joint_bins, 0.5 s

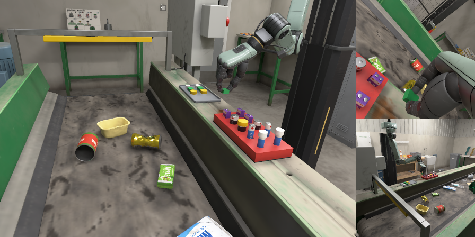R joints -41 9 102 -36 -84 33, 552 247 312, 9 -22 -97, 100 -2 9, 7, tips 19 38 148, 21 74 150, 8 53 76, -13 51 68. Torso joints 827. Base. Camera 997 1055 590, -29 -86 -41, -95 30 5

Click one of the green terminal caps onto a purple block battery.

93 149 101 110 117 165 0 128 128 128 128 128 128 128 128 128 128 128 128 128 128 128 128
